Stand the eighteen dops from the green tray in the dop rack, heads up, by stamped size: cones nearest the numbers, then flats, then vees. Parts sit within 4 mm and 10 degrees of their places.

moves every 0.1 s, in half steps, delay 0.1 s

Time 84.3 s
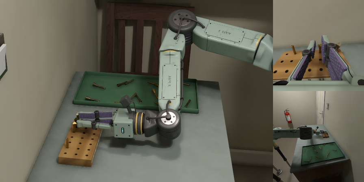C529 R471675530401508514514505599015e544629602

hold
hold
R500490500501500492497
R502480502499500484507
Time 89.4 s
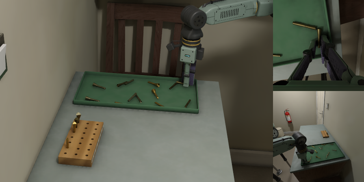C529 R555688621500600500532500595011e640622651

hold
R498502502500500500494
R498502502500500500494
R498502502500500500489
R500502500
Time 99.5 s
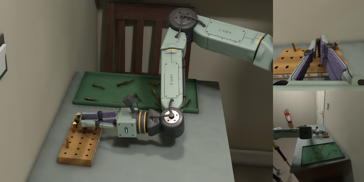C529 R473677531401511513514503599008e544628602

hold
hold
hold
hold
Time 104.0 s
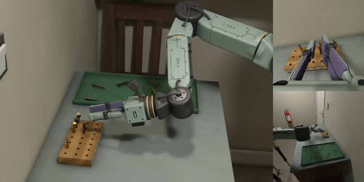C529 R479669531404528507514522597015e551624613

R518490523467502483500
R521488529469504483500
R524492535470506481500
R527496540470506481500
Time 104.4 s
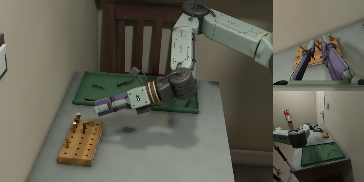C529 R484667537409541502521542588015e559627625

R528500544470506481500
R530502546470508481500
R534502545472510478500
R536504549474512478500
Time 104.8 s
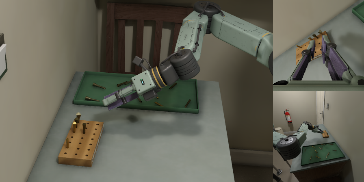C529 R490667546416554496533557576015e571632636

R539504552476512478500
R539502552476512476500
R541502552478512475500
R542504558480514475500
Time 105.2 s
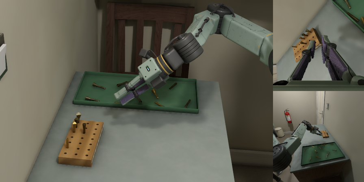C529 R499667557426567492549562561015e585636645

R545504564479516473500
R545502564481518473500
R543500564483518472500
R544500570485520472500
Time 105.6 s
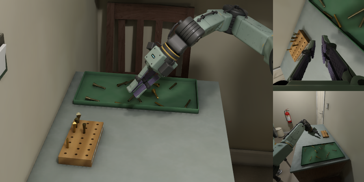C529 R509668570439578489568559544015e599638650

R546500569488520474500
R544502568490522473500
R543502566489522471500
R543500566491524471500
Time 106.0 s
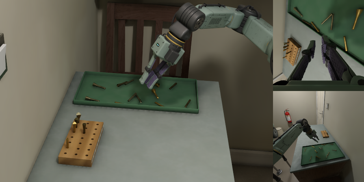C529 R519668585453588489583548527015e611639653

R546500567493526473500e543466503
R545500564496526474500e543462503
R545502564497526472500e535472502
R543506562497526472500e529480501
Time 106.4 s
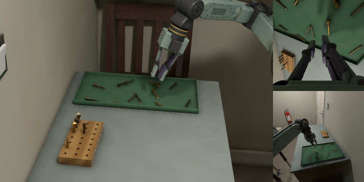C529 R529667599469595491595532508015e620633654

R540512558500526474500
R537514555500528476500
R533514551502530477500
R530518546503530479500
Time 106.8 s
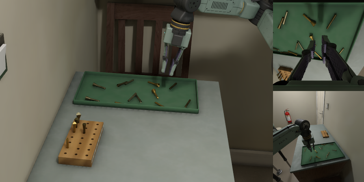C529 R537670611485599494598514487015e625631654

R529522540503530481500e514482498
R524524533503532483500
R516526526502534488500
R509530515501534494500
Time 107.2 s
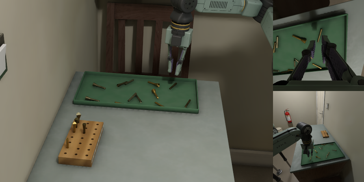C529 R543675619497600498594502465015e627628654

R505534507500532498500
R502538502500520500500
R500538498e504512501
R500524498
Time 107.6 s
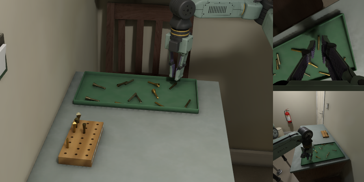C529 R544682620499600498585500448015e628631654

R500506500500500500500
hold
hold
R500510500
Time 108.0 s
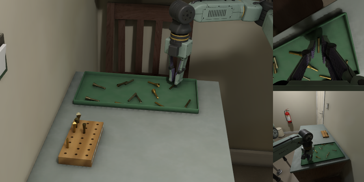C529 R544684620499600498585500448015e629631654

R502520500
R500522500
R500514502
R500508502
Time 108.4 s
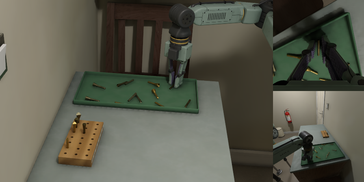C529 R544688620499600498585500448015e629634654

hold
hold
R500504500502500500485
hold
R500504500500500500500
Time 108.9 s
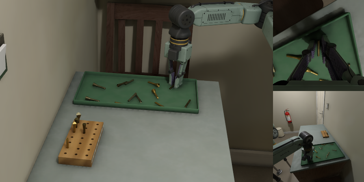C529 R544688620499600498585500448011e628634654

hold
hold
hold
hold
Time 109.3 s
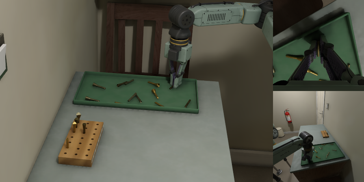C529 R544688620499600498585500448006e628634654

hold
hold
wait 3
R498478500
R498454500500496500500
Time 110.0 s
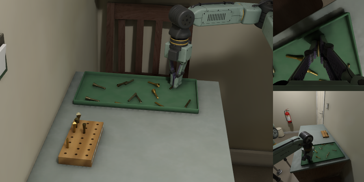C529 R544688620499600498585500448006e628633654

R497444496500482500500
R494452491500470502500e489476498
R487460484501464506500
R480466475502464510500
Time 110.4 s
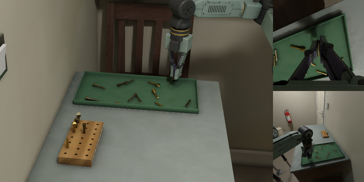C529 R543677619498600498592501462006e627628654

R474472466504466513500
R469478459505468515500
R462482454505470519500e473498498
R455484449508470521500e467496497
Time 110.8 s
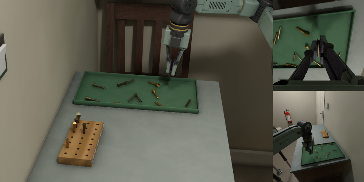C529 R537671611488599500598512486006e621628654

R452488441508470521500e459498497
R449492433508470521500e448500494
R448492432510472523500e446496493
R450492427512472522500e441494489
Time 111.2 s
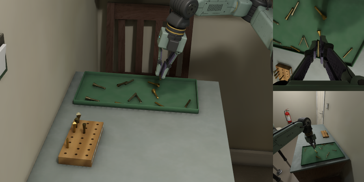C529 R526669598473596502596527509006e610627652

R447496424512472524500e439492486
R443502422512474524500
R441502423514474524500
R441502425516474524500
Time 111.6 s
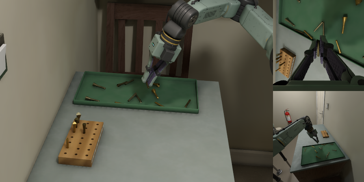C529 R514668582456590504586540531006e595625648

R441498427516476524500
R439496427518478525500e429480461
R441496427520478525500e430478457
R443498426520478523500e429482453
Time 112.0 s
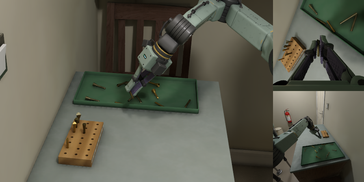C529 R501668566441580507571548552006e579622640

R443500426520480523500e428486447
R443502426520480525500e432488442
R446500430522482525500
R444496432524482524500
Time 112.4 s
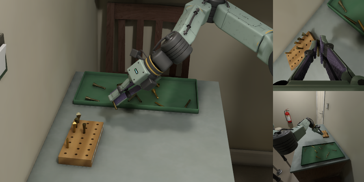C529 R489668550427568508553549569006e564619627

R447496436524482522500
R449494439526484522500
R451496439526486524500
R454500443526486522500
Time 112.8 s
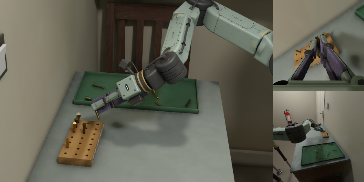C529 R477667535416553509536542584006e552617613

R459502450528488522500
R465504457530488521500e470490438
R469506462530490519500
R472506468530490519500
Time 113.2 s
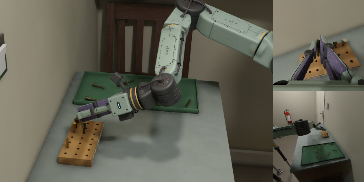C529 R469668524408537511521527594006e545616600

R476510476532492519500
R481512481532492519500
R488514486530494519500
R495514493524496520500
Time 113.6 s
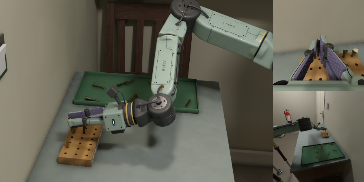C529 R464670519403521511513507599006e541617590

R500516498513498518500
R502516500507500515500
R502518502
R500518502
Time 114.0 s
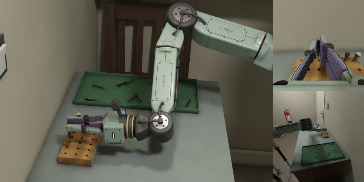C529 R464673518401508511511499599006e539621586

R498514502
R498510500
R500504500
hold
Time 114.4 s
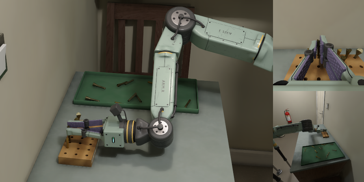C529 R464676518401508512512499599006e539622586

hold
hold
R500502500
R500506498
hold
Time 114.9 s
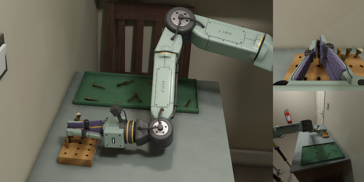C529 R464676518401508512512499599006e539623586

hold
hold
R500500502
R501502504
R501502504
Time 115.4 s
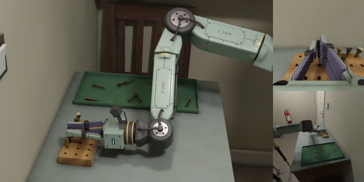C529 R464677519401508512512499599006e539623586

hold
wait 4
R500500500498500500500
R500500500496500501500
R500500500496500501500
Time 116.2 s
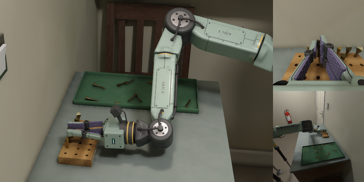C529 R464677519401508512512501599006e539623587

hold
hold
R498506500e499498494
R498510500
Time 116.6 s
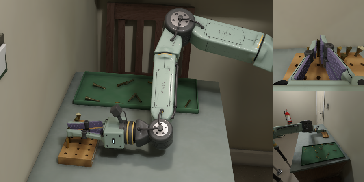C529 R464677519401507512512502599006e539623586

hold
R500502500
hold
hold
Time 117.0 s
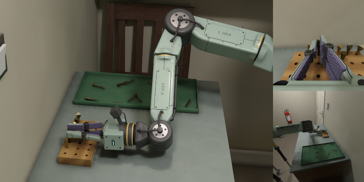C529 R464678519401507512512502599006e539624586

R500506500
R500510500
hold
hold
hold
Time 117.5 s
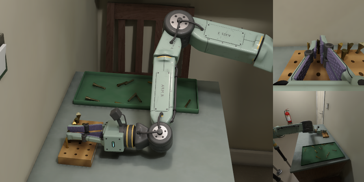C529 R464680519401508512512502599006e538625586

R498500500500500500514
R500500500500500500506
hold
R500500500
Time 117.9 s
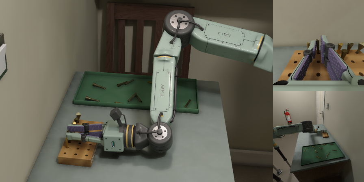C529 R464680519401508512512502599012e538625586

hold
hold
R506498501
R520496499
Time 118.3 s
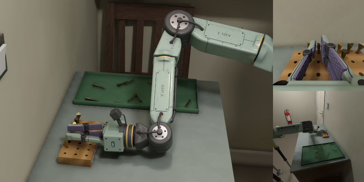C529 R464680519401508512512502599012e539625586

R526484498
R524468498
R516466499
R508482499
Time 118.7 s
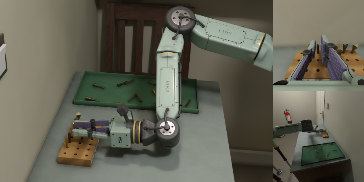C529 R469674519401508511512502599012e540621587

hold
hold
hold
R500492498501502492508
R498484500501504484500
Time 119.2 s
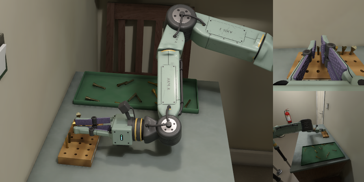C529 R469674519401508512512501599012e540620588

R500476510502508475500
R500474522501510467500e518456521
R502478536498510464500e522466537
R504482550496512464500e521494555
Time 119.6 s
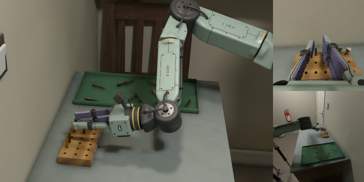C529 R469669521406528518518498598020e543612593

R504490564496512464500e524502561
R504496572496512464500
R501502581496510464500
R499504589494510464500
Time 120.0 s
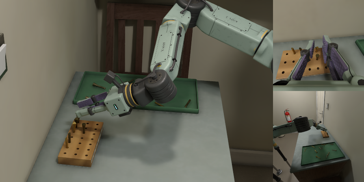C529 R470667535418552524525495597020e549612605

R502502597492510463500
R504500601492510463500
R505498605490510465500e546492555
R503498605488508465500
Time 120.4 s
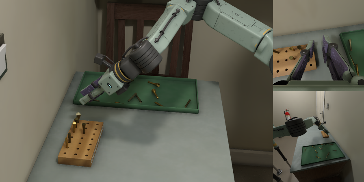C529 R471667557437574526530493595020e559610618

R502498601486508466500
R502502601486508466500
R502504597487508468500e521514527
R500504599485508468500e515514520
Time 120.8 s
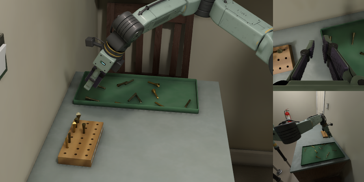C529 R472667579459589520534495594020e565613627

R500508599483508468500e509520515
R504516597482508466500e499526508
R503520593483508468500e488526500
R502526585483510470500e480528491
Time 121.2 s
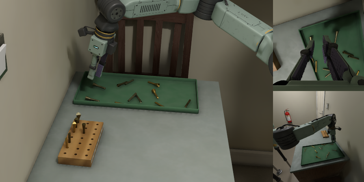C529 R472670600483598509539498592020e565618629

R502544562488512476500e480532489
R504562546491514481500e483536493
R502558526
R502544510500504498500
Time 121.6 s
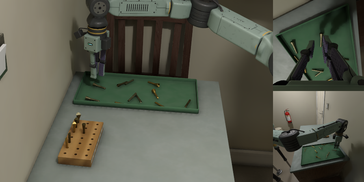C529 R473680612500600500547500589020e562625627

R500522500
hold
hold
hold
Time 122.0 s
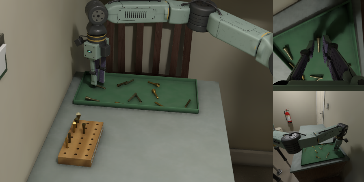C529 R473684613500600500547500588020e562627628

R498496486500496500500
R497492470500494500500
R494492454502490502500
R491492447502488502500
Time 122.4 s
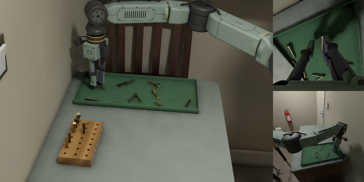C529 R472683607499600501543500590020e561627626

R489496443500488502500e485492482
R489500443500488502500e485492480
R490502441500488502500e485496480
R493502442500488502500
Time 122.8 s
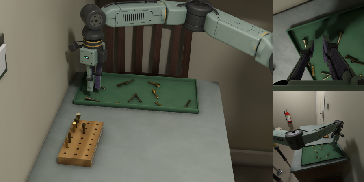C529 R470683595498600501535500594020e557625622

R495502456500490502500
R495506472500494502500
R496504488
hold
